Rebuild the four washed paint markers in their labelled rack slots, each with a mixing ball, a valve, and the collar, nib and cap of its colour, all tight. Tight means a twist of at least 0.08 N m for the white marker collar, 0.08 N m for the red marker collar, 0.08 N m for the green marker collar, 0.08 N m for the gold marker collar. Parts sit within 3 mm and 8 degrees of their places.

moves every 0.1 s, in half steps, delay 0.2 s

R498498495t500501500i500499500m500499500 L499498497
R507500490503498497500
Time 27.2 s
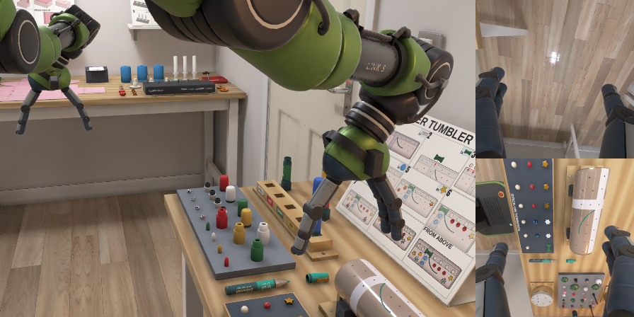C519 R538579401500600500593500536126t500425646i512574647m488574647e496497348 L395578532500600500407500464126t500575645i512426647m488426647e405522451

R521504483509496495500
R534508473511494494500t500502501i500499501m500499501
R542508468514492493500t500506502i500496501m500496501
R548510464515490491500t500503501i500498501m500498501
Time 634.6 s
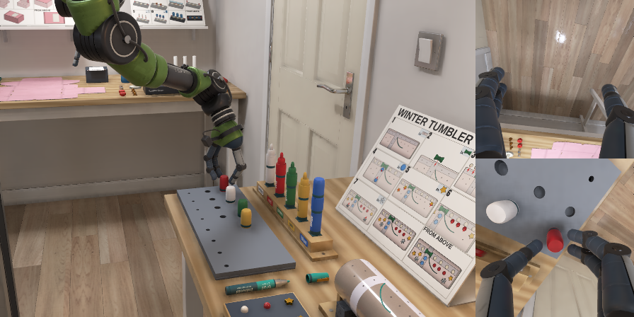C519 R494618556495600504421494561032t500475645i512525646m488524646e436524501 L372568715500600500406500465126t500575645i512426647m488426647e382511635

Rt500500501i500499500m500499500
R499502497t500498500m500501500
Rt500496501
Rt500504500i500497500m500497500
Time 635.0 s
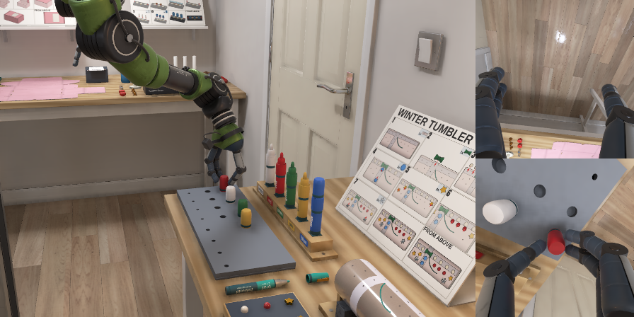C519 R495620556496600504421494561023t500480644i512521646m488521646e437524502 L372568715500600500406500465126t500575645i512426647m488426647e382511635

Rt500505500
Ri500496500
Rt500504500i500496500m500496500
Ri500496500m500496500
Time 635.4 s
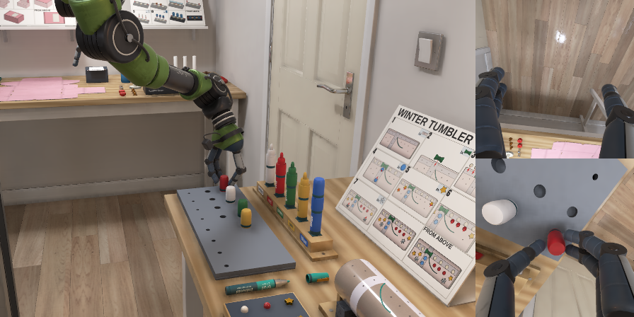C519 R495620556496600504421494561023t500480645i512520646m488520646e437524503 L372568715500600500406500465126t500575645i512426647m488426647e382511635

Rt500501500i500499500m500499500
Rt500504498i500498499m500498499
Rt500509496i500494498m500495498
Rt500512495i500491497m500492497
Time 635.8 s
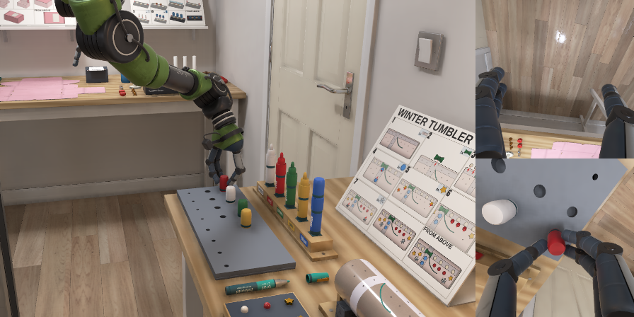C519 R495620556496600504421494561018t500482646i512518646m488517646e437524503 L372568715500600500406500465126t500575645i512426647m488426647e382511635

hold
Ri500490497m500491497
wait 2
R499492497
R499486497
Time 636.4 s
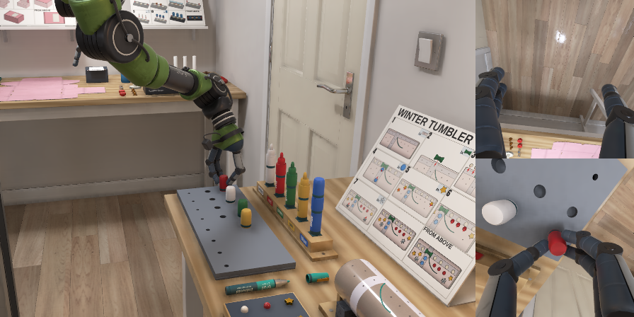C519 R495620556496600504421494561014t500485644i512517646m488516646e437524502 L372568715500600500406500465126t500575645i512426647m488426647e382511635

R499480497
R499478497
R499478497
R499480497
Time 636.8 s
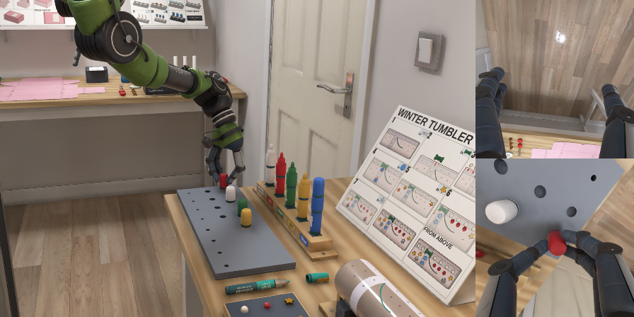C519 R495618556496600504421494561014t500485644i512517646m488516646e436524502 L372568715500600500406500465126t500575645i512426647m488426647e382511635

hold
R499494497
hold
hold
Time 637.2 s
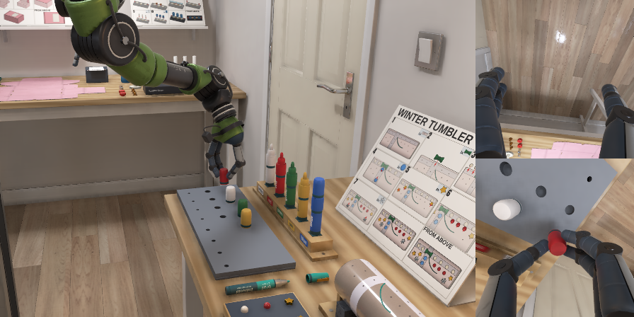C519 R495615556496600504421494561014t500485644i512517646m488516646e435525500 L372568715500600500406500465126t500575645i512426647m488426647e382511635

hold
R501490498
R502482496
R504472495
R505468493
R509462495
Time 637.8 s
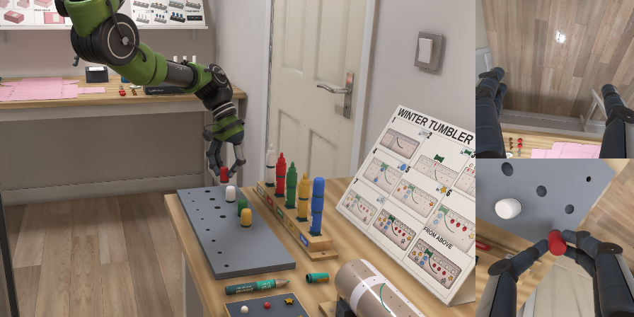C519 R495614556496600504421494561014t500485644i512517646m488516646e435525500 L372568715500600500406500465126t500575645i512426647m488426647e382511635

R509458493502500501500
R514454488
R520452484501500503500
R528450481
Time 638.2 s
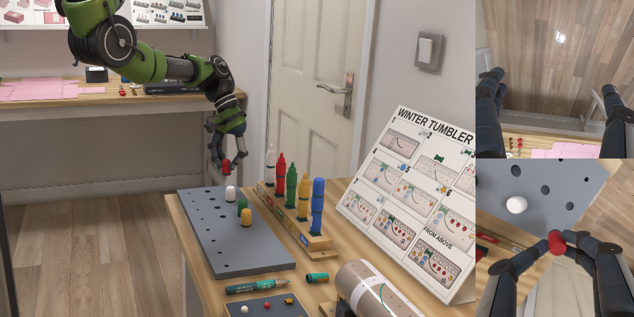C519 R496608555495600504421494561014t500485644i512517646m488516646e434526498 L372568715500600500406500465126t500575645i512426647m488426647e382511635

R532452481501500503500
R537454479
R541454476502500501500
R545452476502500501500
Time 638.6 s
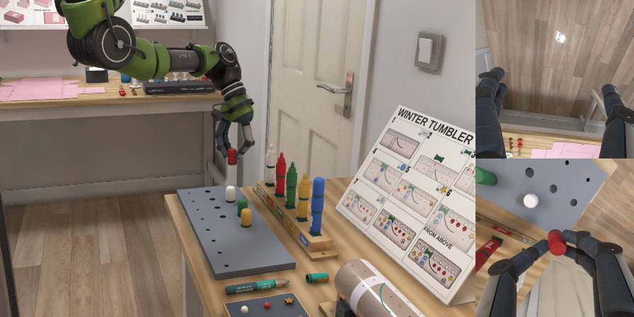C519 R501600553494600505421493561014t500485644i512517646m488516646e434526496 L372568715500600500406500465126t500575645i512426647m488426647e382511635

R543450475t500509497i500490496
R543450475501500503500
R544452473
R547458472
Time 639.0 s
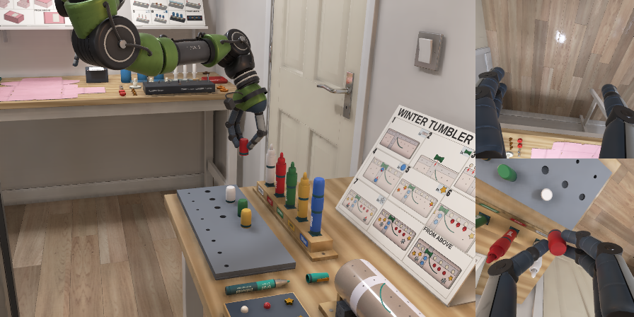C519 R508592549493600506421491561014t500485644i512517646m488516646e437526495 L372568715500600500406500465126t500575645i512426647m488426647e382511635

R549462471502500501500
R549472471
R551480472
R551490472
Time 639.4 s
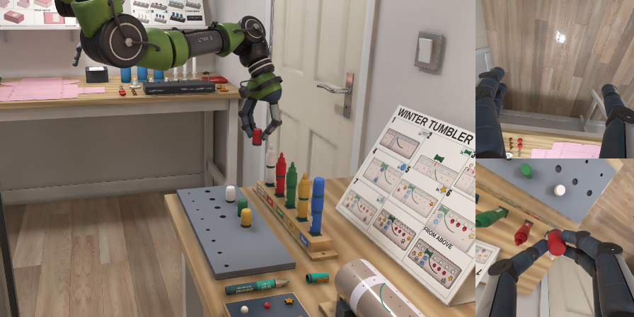C519 R516584545492599506421490561014t500485644i512516646m488515646e441525496 L372568715500600500406500465126t500575645i512426647m488426647e382511635

R549498471
R541510474
R533522479
R519530486
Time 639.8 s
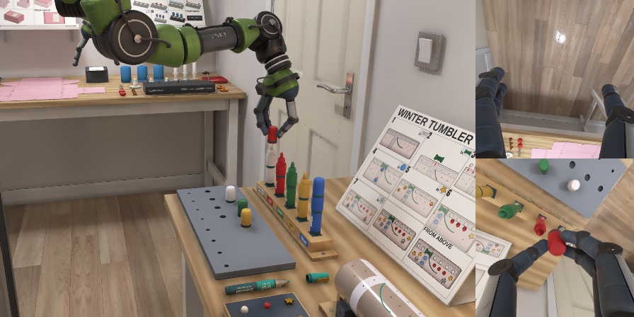C519 R525582540492599507421489560014t500485644i512516646m488515646e446523496 L372568715500600500406500465126t500575645i512426647m488426647e382511635

R507534490
R501530494
R497524497
R499514497
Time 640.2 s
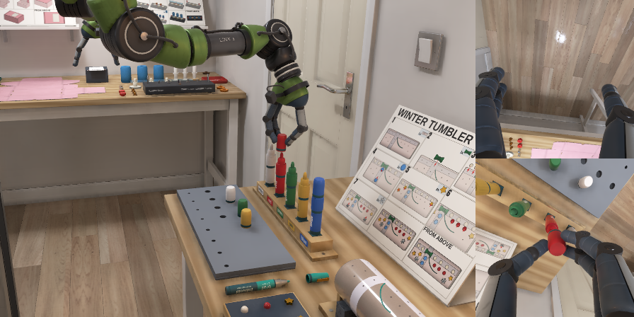C519 R530587538492599507421489560014t500485644i512516646m488515646e449522496 L372568715500600500406500465126t500575645i512426647m488426647e382511635

hold
hold
hold
R498500499499500497500
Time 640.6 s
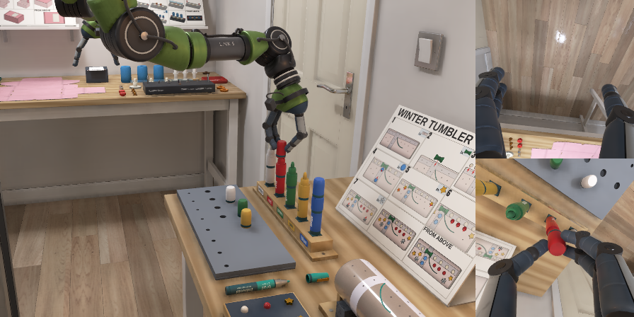C519 R530590538492599507421490560014t500485644i512516646m488515646e449522497 L372568715500600500406500465126t500575645i512426647m488426647e382511635

R498502499500500496500
R498500499500500496500
R499500497
R499500497
R499504497
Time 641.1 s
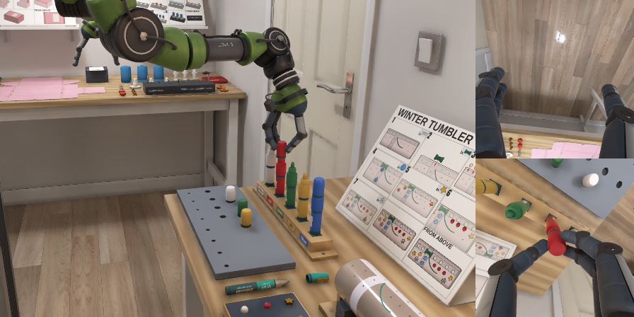C519 R530590538494600506421491561014t500485644i512516646m488515646e448522496 L372568715500600500406500465126t500575645i512426647m488426647e382511635

R499506497
R499508497
R499508497
R499506497
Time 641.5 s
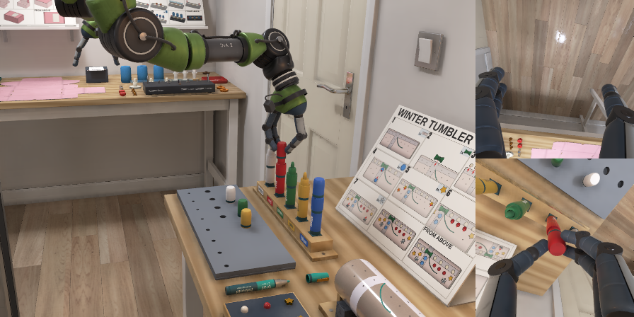C519 R530591538494600506421492561014t500485644i512516646m488515646e448522497 L372568715500600500406500465126t500575645i512426647m488426647e382511635

R499504497
hold
hold
hold
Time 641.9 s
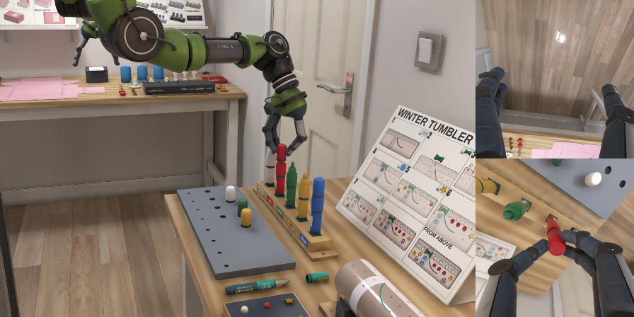C519 R530592538494600506421492560014t500485644i512516646m488515646e448522497 L372568715500600500406500465126t500575645i512426647m488426647e382511635

R499500497t500511496i500488496m500491497
R499504497t500515494i500486494m500489495
R500506496i500485494m500488496
R500506496
R500506496t500515494
R499506497
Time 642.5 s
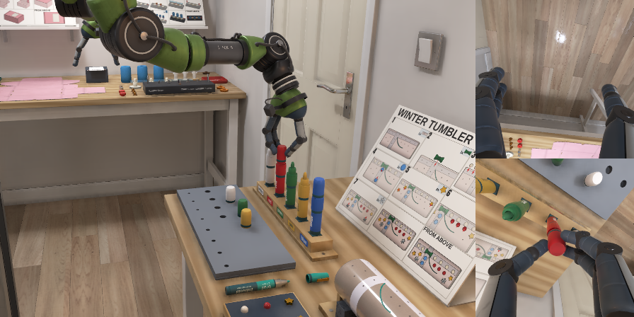C519 R530593538494600506421492561013t500485644i512516645m488515645e448522497 L372568715500600500406500465126t500575645i512426647m488426647e382511635

R499506497
R498508499
R497510497
R497512497
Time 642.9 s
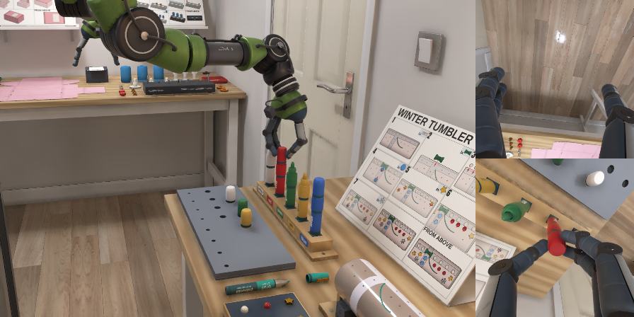C519 R530594538494600506421492561013t500485644i512516645m488514646e449522497 L372568715500600500406500465126t500575645i512426647m488426647e382511635

hold
hold
hold
R497506497
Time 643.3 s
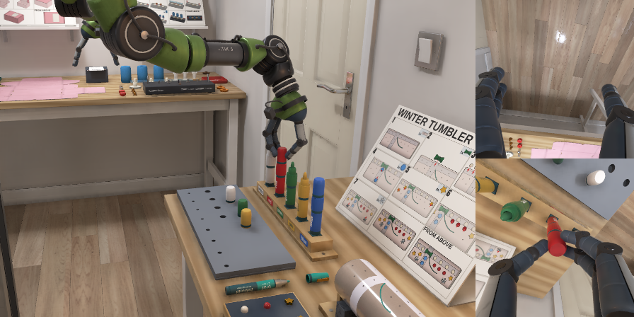C519 R530595538495600506421492561013t500485644i512516645m488514646e449522497 L372568715500600500406500465126t500575645i512426647m488426647e382511635

R497502497
R496498494
R496494494
R495492496
R497490497
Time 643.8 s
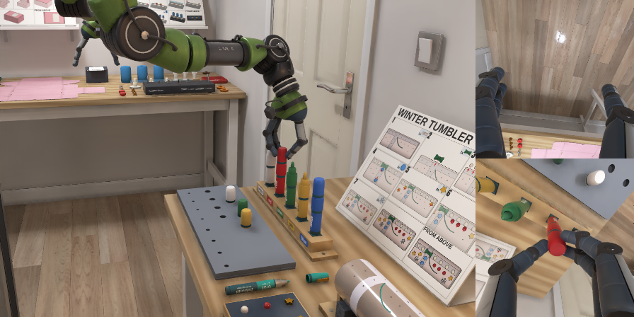C519 R530594538494600506421492561013t500485644i512516645m488514646e449522497 L372568715500600500406500465126t500575645i512426647m488426647e382511635

R498490499
hold
R499496497t500514495i500486495m500490496
hold
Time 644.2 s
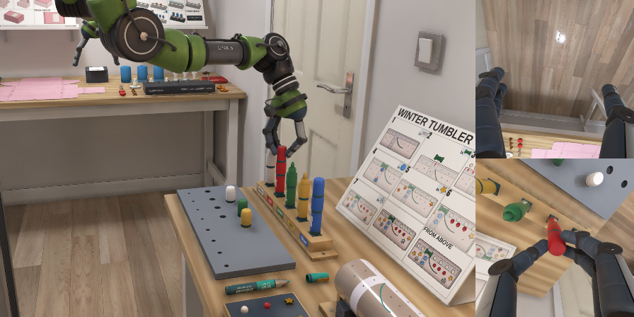C519 R530593537494600506421492561013t500485644i512516645m488514646e448522497 L372568715500600500406500465126t500575645i512426647m488426647e382511635

hold
R497502497
R496504498
R496508498t500512495i500487495m500491496
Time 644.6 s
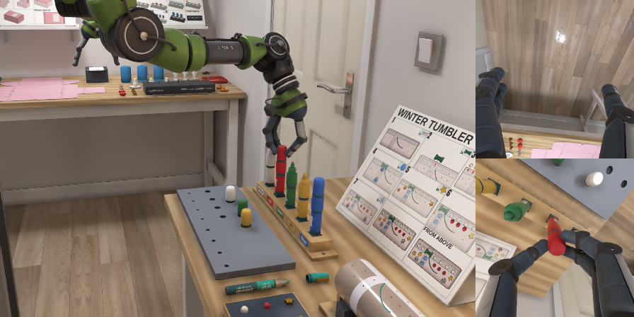C519 R530593537494600506421492561013t500485645i512516646m488514646e448522497 L372568715500600500406500465126t500575645i512426647m488426647e382511635

R498508499t500509497i500491497m500493498
Rt500503499i500497499m500498499
Rt500499500i500501500m500501500
Rt500498500i500502500m500502500
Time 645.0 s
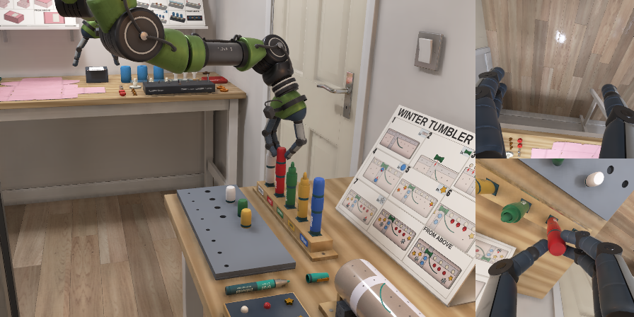C519 R530594538494600506421492561014t500485645i512516646m488515646e448522497 L372568715500600500406500465126t500575645i512426647m488426647e382511635

Rt500497500i500503500m500503500
Rt500496500i500504500m500504500
Rt500492500i500507500m500508500
Ri500505500m500506500
hold
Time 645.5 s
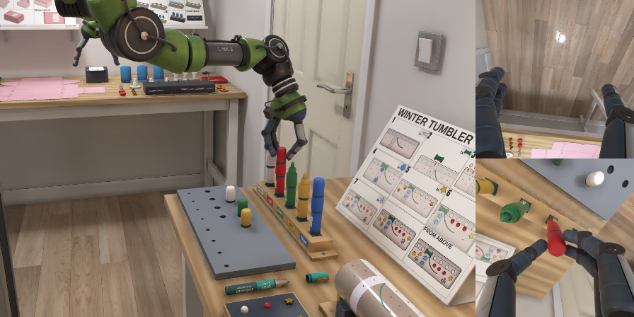C519 R530595538494600506421492561020t500481645i512519646m488518646e449522497 L372568715500600500406500465126t500575645i512426647m488426647e382511635

hold
Ri500500501m500501501
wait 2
R499488497
R499474497
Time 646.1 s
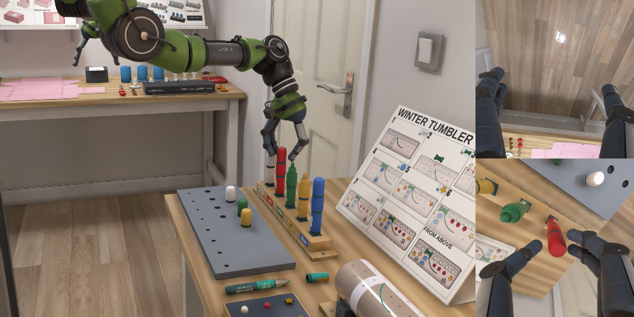C519 R530595538494600506421492561033t500474645i512524647m488525647e449522497 L372568715500600500406500465126t500575645i512426647m488426647e382511635

R499460497
R493452497
R476458496
R452472495i500501500
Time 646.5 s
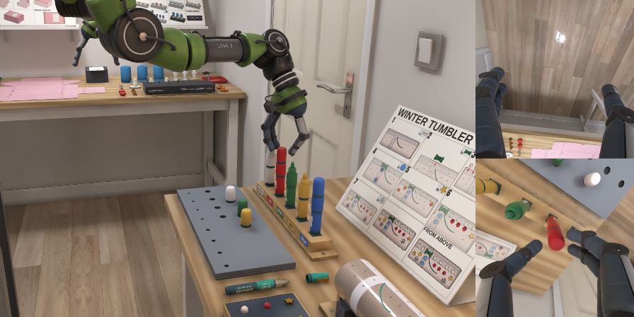C519 R530590538494600506421492561033t500474645i512524647m488525647e448522496 L372568715500600500406500465126t500575645i512426647m488426647e382511635

R433490495
R421506497m500501500
R421528497
R427548497497500501500
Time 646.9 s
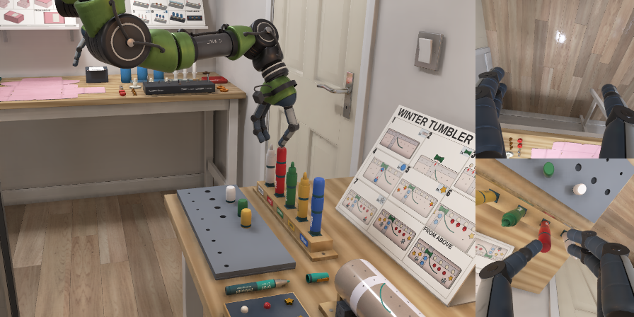C519 R522586537494600506421492561033t500474645i512525647m488525647e442525494 L372568715500600500406500465126t500575645i512426647m488426647e382511635

R436562497
R441568496
R443570495
R447568497
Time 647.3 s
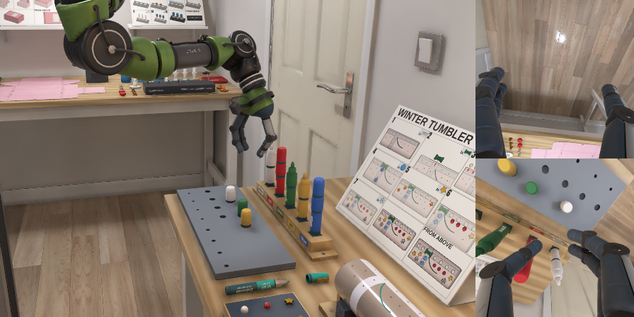C519 R509594537494600505421492561034t500474645i512525647m488526647e434528490 L372568715500600500406500465126t500575645i512426647m488426647e382511635

R454564496
R464562498
R477558499
R486556498
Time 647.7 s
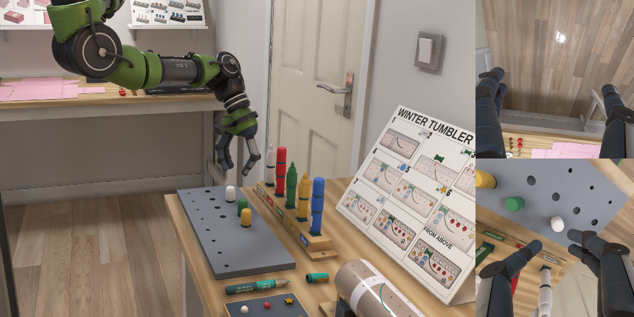C519 R501606537494600505421492561034t500474645i512525647m488526647e429529487 L372568715500600500406500465126t500575645i512426647m488426647e382511635

R494546498
R497538497
R499522497
hold
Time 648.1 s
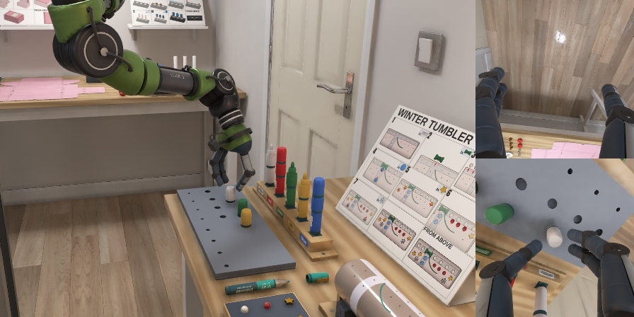C519 R499615537494600505421492561034t500474645i512525647m488526647e430529488 L372568715500600500406500465126t500575645i512426647m488426647e382511635

hold
hold
R499502497m500499500
R501506498t500499501i500499500
R501508498t500503500i500496499m500496499
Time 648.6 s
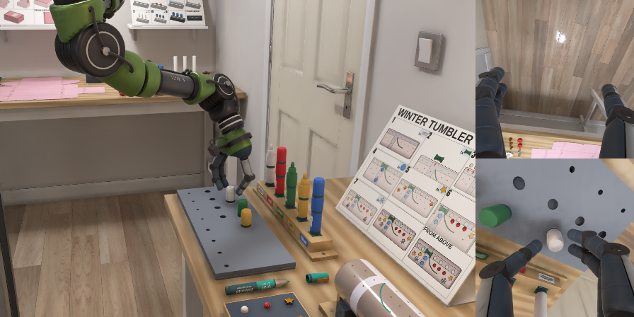C519 R499617537494600505421492561034t500474645i512525647m488526647e430528489 L372568715500600500406500465126t500575645i512426647m488426647e382511635

R501508498t500502501i500498500m500497500
R499508497t500504499i500496499m500496499
R499508497t500501500i500499500m500499500
hold
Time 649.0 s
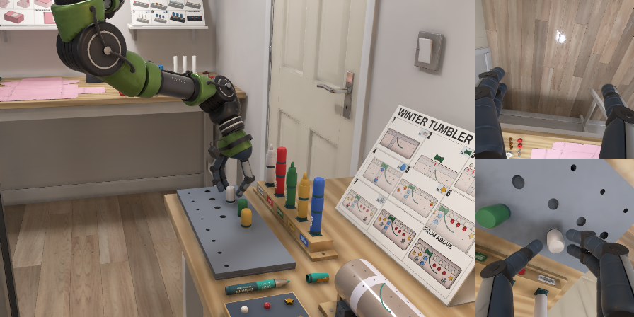C519 R499619537494600505421492561030t500476645i512523647m488523647e431528489 L372568715500600500406500465126t500575645i512426647m488426647e382511635

Ri500501500m500501500
hold
Rt500504500i500496500m500496500
Rt500505500
hold
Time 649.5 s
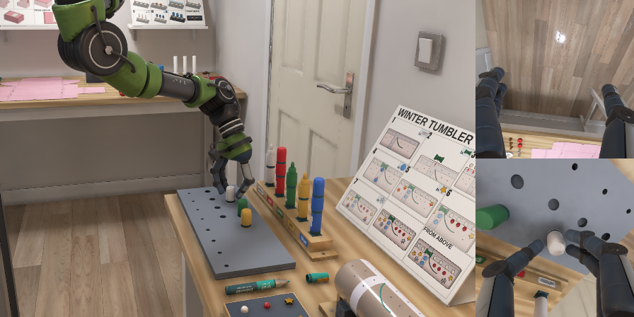C519 R499620537494600505421492561028t500477645i512522646m488522646e431528490 L372568715500600500406500465126t500575645i512426647m488426647e382511635

Rt500505500i500495500m500495500
Rt500501500i500499500m500499500
Rt500506498i500496499m500496499
Rt500510496i500493497m500493497
Rt500512495i500490497m500491497
